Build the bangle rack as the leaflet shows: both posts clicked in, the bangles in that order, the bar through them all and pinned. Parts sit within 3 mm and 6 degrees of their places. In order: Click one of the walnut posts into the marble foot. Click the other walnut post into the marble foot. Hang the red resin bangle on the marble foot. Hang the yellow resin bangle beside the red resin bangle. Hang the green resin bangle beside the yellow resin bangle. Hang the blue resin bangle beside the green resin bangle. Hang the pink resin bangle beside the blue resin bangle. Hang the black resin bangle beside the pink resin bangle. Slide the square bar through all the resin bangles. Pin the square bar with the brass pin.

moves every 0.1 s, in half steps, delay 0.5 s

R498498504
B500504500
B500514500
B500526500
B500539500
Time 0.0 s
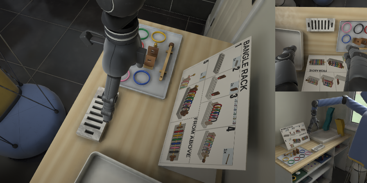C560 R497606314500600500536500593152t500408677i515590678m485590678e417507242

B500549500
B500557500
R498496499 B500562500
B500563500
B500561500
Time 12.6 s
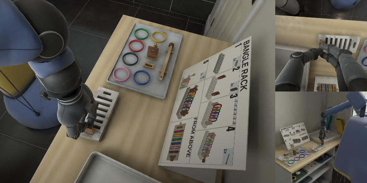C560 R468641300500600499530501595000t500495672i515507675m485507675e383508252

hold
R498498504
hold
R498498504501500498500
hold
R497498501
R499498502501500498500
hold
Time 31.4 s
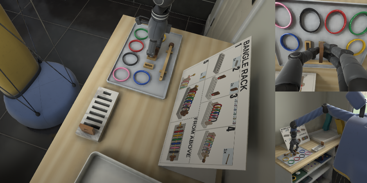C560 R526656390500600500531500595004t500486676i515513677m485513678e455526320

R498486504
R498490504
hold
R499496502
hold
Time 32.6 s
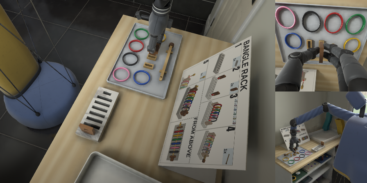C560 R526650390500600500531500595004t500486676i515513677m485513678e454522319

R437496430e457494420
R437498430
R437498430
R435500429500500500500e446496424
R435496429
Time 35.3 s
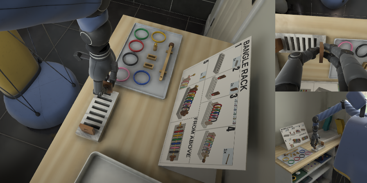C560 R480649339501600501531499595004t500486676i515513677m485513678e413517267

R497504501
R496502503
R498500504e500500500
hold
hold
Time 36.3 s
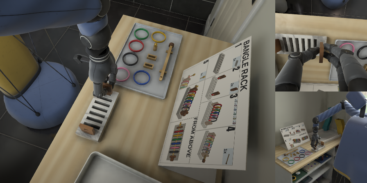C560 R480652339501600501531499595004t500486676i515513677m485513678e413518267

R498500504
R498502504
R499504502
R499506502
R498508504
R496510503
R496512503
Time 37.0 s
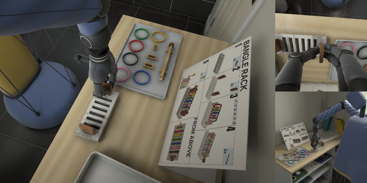C560 R480652339501600501531499595004t500487676i515513677m485513678e413519267

R496514503
hold
R496506503
R496500503
R497498501
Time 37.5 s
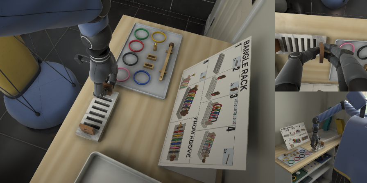C560 R480652339501600501531499595003t500487675i515513677m485513678e413519267

R497498501500500500500
hold
hold
R498498504500500500500
hold
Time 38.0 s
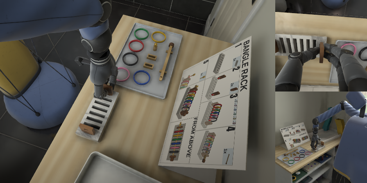C560 R480655339501600501531499595003t500487675i515513677m485513677e414521267

R497500501
R497502501
R497504501
R497506501
R497506501
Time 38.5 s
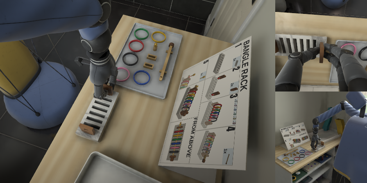C560 R480655339501600502531498595003t500487675i515513677m485513678e413521267

R497508501
hold
R497510501
R497512501
hold
R497512501
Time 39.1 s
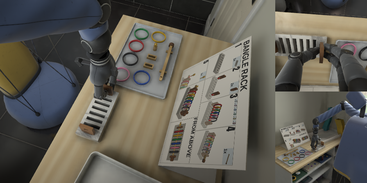C560 R480655339501600502531498595003t500487675i515513677m485513677e413521267

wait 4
R496510503
R496508503
R496504503
R496502503
R496498503
R496496503
R497494501
R497492501
hold
R497490501
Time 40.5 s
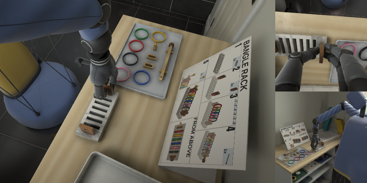C560 R480655339501600502531498595003t500487675i515513677m485513677e413521267

hold
hold
hold
R499496502
R499498502
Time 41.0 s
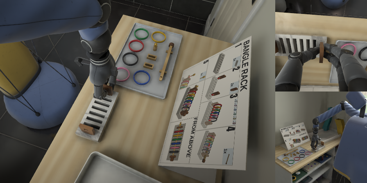C560 R480655339501600502531498595004t500487675i515513677m485513678e413521267

R499500502e504498502
Rt500521490i500483493m500482493
Rt500507497i500494498m500494498
Rt500499500i500501500m500501500
R499498502t500498500i500502500m500502500
Rt500497500i500503500m500503500
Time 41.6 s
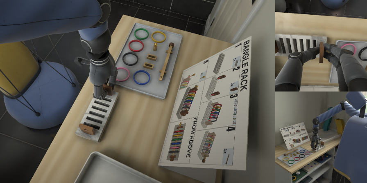C560 R480655339501600502531498595004t500487675i515513677m485513678e413521267

hold
Rm500501499
Rt500499500m500501500
Rt500496500i500504500m500504500
Rt500490500i500509500m500509500
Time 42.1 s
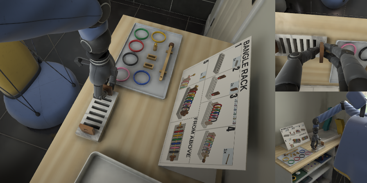C560 R480655339501600502531498595009t500485676i515515678m485516678e413520267

Ri500509500m500509500
Rt500493500
hold
hold
Rt500495500i500504500m500504500
Ri500504500
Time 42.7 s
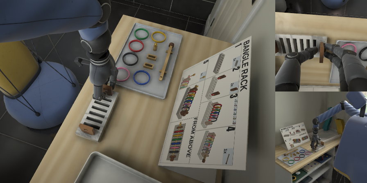C560 R480655339501600502531498595023t500477676i515522678m485522678e413520267

R499496502
hold
Rt500499500i500502500m500502500
R498492504
R498484504t500496500i500505500m500505500
R498472504i500504500m500504500
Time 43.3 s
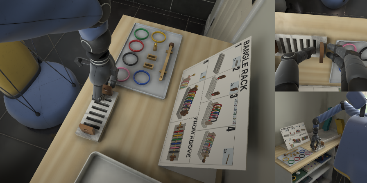C560 R480655339501600502531498595037t500469676i515529678m485529678e413520267

R498462504t500496500i500504500m500504500
R499454502t500494500i500506500m500506500
R499448502t500496500i500504500m500504500
R504446511t500489500i500511500m500511500e496470504
R508450524t500496500i500504500m500504500
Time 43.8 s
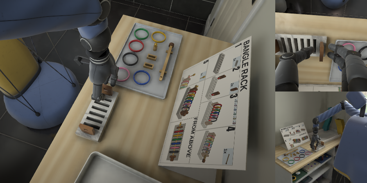C560 R480653339501600502531498595045t500466676i515533678m485533678e413520267

R516456539t500489500i500511500m500511500
R522466549t500497500i500504500m500504500
R524472550t500489500i500511500m500511500e533486532
R521474544t500497500i500503500m500503500
R513480531t500489500i500510500m500510500
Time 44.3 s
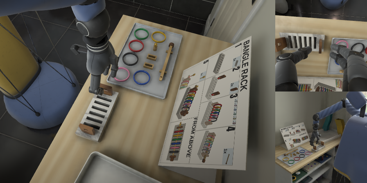C560 R480641340501600502531498595063t500456676i515542678m485542678e411513267

R506486519t500485500i500515500m500515500
R500492509
hold
R498498504
hold
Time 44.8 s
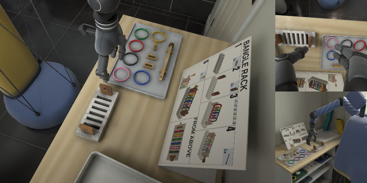C560 R486633352501600501531498595082t500447676i515551678m485551678e418507274

hold
hold
Rt500496501i500504500m500504500
Rt500488502i500512501m500512501
Rt500485502i500519501m500519501
Rt500481500i500519500m500519500
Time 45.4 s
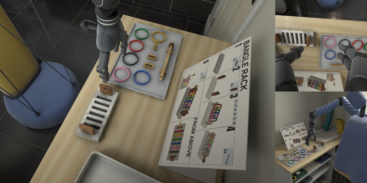C560 R486632353501600502531498595111t500432676i515566678m485566678e419507276

Ri500513499m500513499
Rt500492498
hold
Rt500499499
Rt500501500i500499500m500499500
R500498509499498497500i500498500m500498500
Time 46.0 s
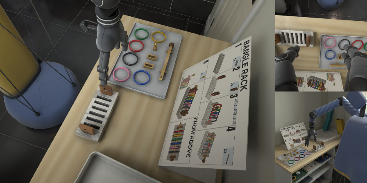C560 R486632353501600502531498595141t500419678i515582679m485582679e419507276

R503500517501494494500t500504500i500496500m500496500
R508502529501490489500t500504502i500498501m500498501
R512502539499486484500t500511504i500492503m500492503
R515504550499482479500t500503499i500496499m500496499e511504510
R517506555500480478500t500505498i500494499m500493499
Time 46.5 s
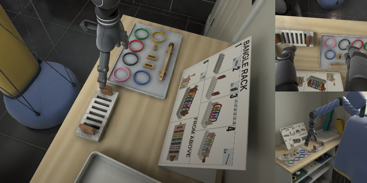C560 R486632353501600502531498595152t500408677i515591678m485591678e419507276

R516506557501478476500t500503498i500499499m500499499
R515504559501478476500t500507501i500496501m500496501
R512506560501478476500t500499499i500498499m500498499e513516506
R512508560499478475500t500505499i500491499m500491499
R515506559500478473500t500508499i500492499m500491499
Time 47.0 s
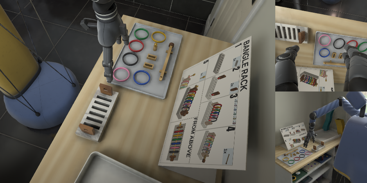C560 R489633361512599502520496598143t500417679i515583680m485583680e421507278

R520506559502478474500t500510499i500490499m500489499
R521508557502478474500t500507500i500491500m500496500e511532501
R518512558501478476500t500505500i500493500m500493500
R518510558501478476500t500505500i500495500m500494500
R520512559502478474500t500507500i500495500m500491500
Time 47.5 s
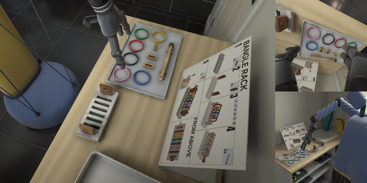C560 R494635375530595506501494600135t500421677i515578679m485578679e426510281

R521520557503480472500t500508500i500495500m500495500e504562493
R520532555504480475500t500507500i500495500m500495500
R520544546506482479500t500501500i500495500m500496500
R516546535507486481500t500499500m500497500
R511538523507490486500t500501500e485568477
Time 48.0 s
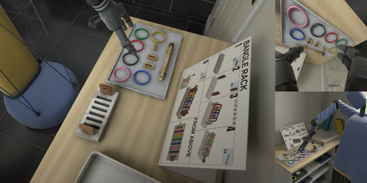C560 R501638392550586514478497597109t500433677i515564678m485565678e431518284

R504522513504494491500t500501500i500498500m500497500
R501510507t500507500i500493500m500493500
Rt500501500i500498500m500499500
Ri500501500m500502500
Rt500498500
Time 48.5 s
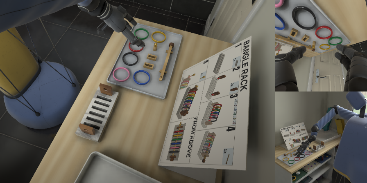C560 R507647405562574526462500592096t500439677i515558678m485557678e432536283

R499500502t500501500i500502500m500502500
R499502502502502501500t500501500
R499506502504504502500t500503500i500498500m500497500
R500516504507508504500t500504500i500496500m500496500
R500524504511512505500t500503500i500497500m500497500
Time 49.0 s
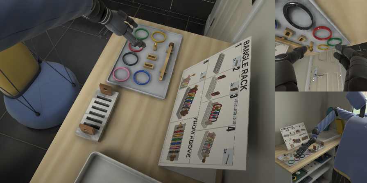C560 R508650406564571529459500591089t500443677i515554678m485554678e431540282

R501528503511512505500t500505500i500496500m500496500
R499528502509510504500t500512499i500491500m500490500
R498524504505506503500t500503500i500497500m500497500e498522499
R496518503t500497500i500501500m500502500
R499514502i500504500
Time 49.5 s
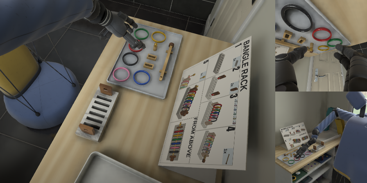C560 R508651406564571529461498592089t500444677i515555678m485555678e431543281

R499512502
R499508502
R498504504
hold
hold
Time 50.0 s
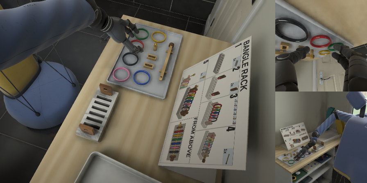C560 R508659406564571529470489595075t500451677i515549678m485548678e431550281

hold
R499498502
R499500502
R499502502
R499504502
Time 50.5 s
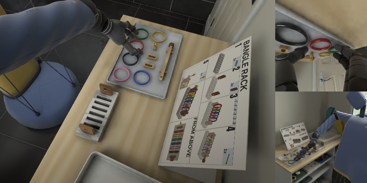C560 R508662406564571529469489595082t500447677i515551678m485552678e431552281

R498506504
R498508504
R498508504
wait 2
Rt500509500i500492500m500492500
R498508504t500502500i500498500m500498500
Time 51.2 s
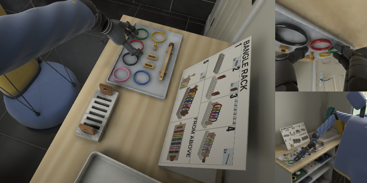C560 R508662406564571528469490595082t500447676i515551678m485552678e431553282

Rt500506500i500496500m500497500
Rt500509500i500493500m500497500
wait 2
Rt500509500i500492500m500497500
R498508504501500503500
Rt500508499i500491499
Rt500508499m500498500
Rt500510498i500488499m500496499
R498506504t500510499i500488499m500495499
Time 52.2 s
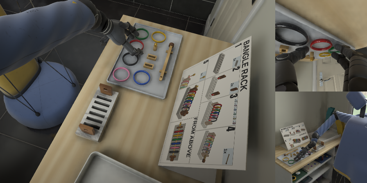C560 R508662406564571528470490595076t500450677i515551678m485545678e431553282

R499504502t500510499i500487499m500495499
R498500499t500508500i500487500m500494500
Ri500486500m500495500
R499500502
Rt500504499i500487499m500499500
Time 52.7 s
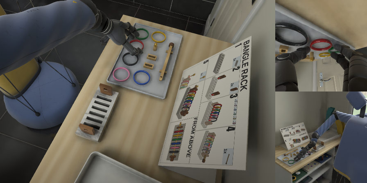C560 R508662406564571528470490595070t500454676i515549678m485543678e431553282

Rt500503499i500489499m500502500
Rt500501499i500490499m500503500
Rt500501500i500491499
Rt500501500m500503500
Rt500500501i500492500m500502501
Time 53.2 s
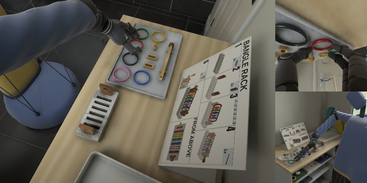C560 R508662407563572529470489595058t500461676i515547678m485535677e431553281

Rt500501500
Rt500502500
hold
R500500500i500492499
Rt500501500
R499496502
R499490502i500493500
R499486502t500501500m500501500
R501482503i500496500
R501482503t500499500e501486498
R498486504t500498500i500501500m500501500
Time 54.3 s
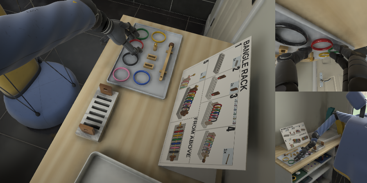C560 R508662406563572529470489595060t500460677i515546678m485539678e430553281

R496490503i500501500
R499492502
R501494503
hold
hold
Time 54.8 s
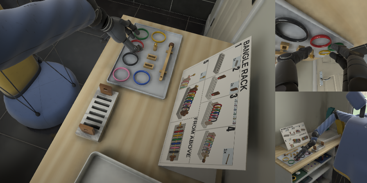C560 R508659406564572529470489595057t500460677i515540678m485539678e431550281

hold
R497498501501500498500t500499500i500501500m500501500
R497498501503500495500t500497500i500503500m500504500
R496502503504498491500
R497504501507498490500t500496500i500504500m500504500
R497506501509498487500t500496500i500504500m500504500
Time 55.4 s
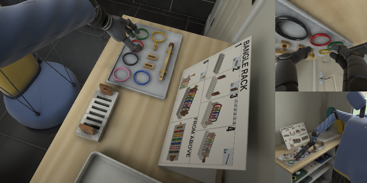C560 R508657406564572528470489595060t500458677i515540678m485540678e431549282

R497506501511498483500t500496500i500504500
R496508500511498483500t500495500i500505500m500505500e461552471
R496508500508498484500
R497508501505500489500t500498500
R496512500503500495500i500501500m500501500
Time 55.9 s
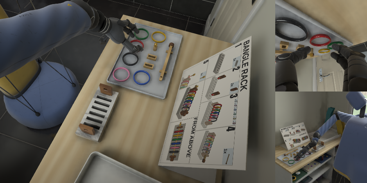C560 R508658406568567532468487594067t500455677i515544678m485544678e428553278

R497508501
R499506502
R498504504
hold
hold
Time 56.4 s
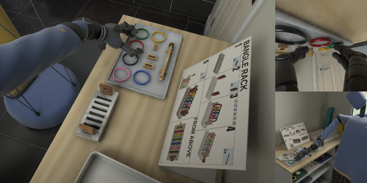C560 R508660406574557536466485593077t500450677i515549678m485549678e420564273

R499498502
hold
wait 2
R499500502
Rt500502500i500499500m500499500
R501502503t500506500i500496500m500495500
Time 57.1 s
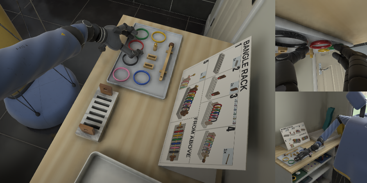C560 R507662406575556537466485593077t500450677i515549678m485549678e419566273

Rt500510499i500492499m500492499
R501504503t500515498i500489499m500489499
Rt500512498i500491499
R500504504t500497501i500501501m500503501
Rt500495501i500501500
Rt500495501i500501500
Rt500495501m500503500
Rt500495501
hold
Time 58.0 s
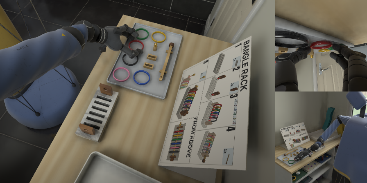C560 R508662406575556536466486593062t500457676i515544678m485539677e419567273

Rt500495501
Rt500494501
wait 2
Rt500498500i500495500m500495500
Rt500499500
Ri500495500m500495500
Rt500499500i500501500m500495500
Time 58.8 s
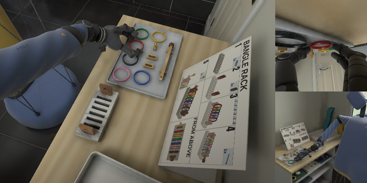C560 R507662406575555536466486593068t500455677i515546678m485545678e420567273

Rt500505500i500496500
Rt500510499i500492499m500494499
Rt500514498i500487498m500492498
hold
Rt500514498i500484498m500493499
hold
R498502504t500514498i500483498
